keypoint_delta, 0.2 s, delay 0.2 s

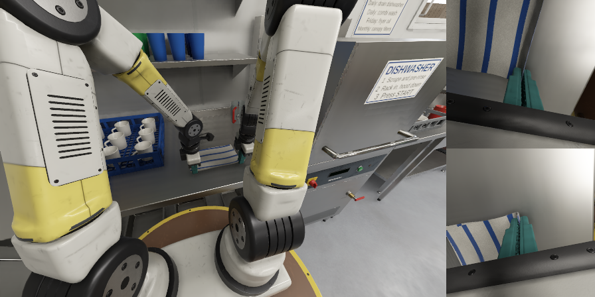R 86 491 562, -7 98 18, 29 20 -94, 3. L -128 489 493, -6 98 19, 29 20 -94, 3. Camera 516, 0 60 80, 100 0 0

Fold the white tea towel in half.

R501500498491494537515509462 L500501497511508461488493536
